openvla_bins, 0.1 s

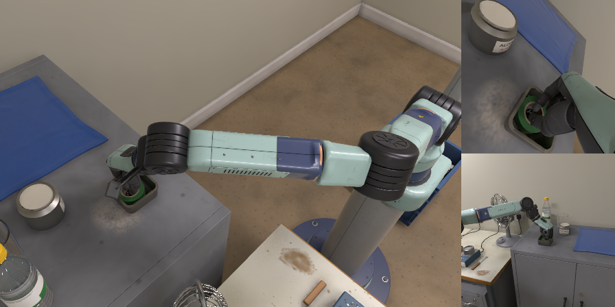R -217 73 853, -7 63 77, -78 -51 35, 0, tips 15 37 124, 16 56 125, 6 44 74, -10 40 66, -21 39 59. Camera 1648, 7 -64 -77

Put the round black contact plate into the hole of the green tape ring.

128 124 124 128 128 128 0 128 129 128 128 127 128 128 128 128 128 128 128 128 128 128
